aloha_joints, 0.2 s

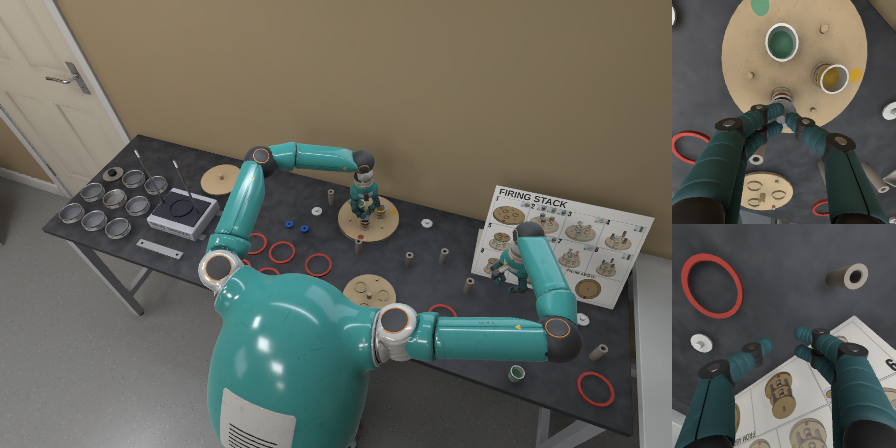R joints 118 111 -93 106 102 -82 -34, 439 -476 88, -1 -2 -100, 59 81 -3, 23, tips 0 -21 145, 12 19 146, -12 19 147. L joints 137 41 -100 81 -67 74 4, 560 5 96, 2 -4 -100, 50 -87 4, 1, tips 0 10 146, 12 -8 147, -12 -9 147. Torso joints 341. Base. Camera -323 -292 1200, 57 26 -78, 37 -93 -5
[2.389, 0.709, -1.746, 1.414, -1.171, 1.291, 0.067, 0.01, 0.000, 0.010, 0.146, 0.012, -0.008, 0.147, -0.012, -0.009, 0.147, 2.060, 1.931, -1.620, 1.847, 1.784, -1.435, -0.601, 0.18, 0.000, -0.021, 0.145, 0.012, 0.019, 0.146, -0.012, 0.019, 0.147, 0.341, 0.000, 0.000, 0.000]

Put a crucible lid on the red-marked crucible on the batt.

[2.390, 0.709, -1.746, 1.413, -1.171, 1.292, 0.066, 0.00, 0.000, 0.007, 0.145, 0.012, -0.005, 0.146, -0.012, -0.007, 0.146, 2.016, 2.013, -1.624, 1.791, 1.789, -1.425, -0.747, 0.18, 0.000, -0.021, 0.145, 0.012, 0.020, 0.146, -0.012, 0.020, 0.147, 0.341, 0.000, 0.000, 0.000]
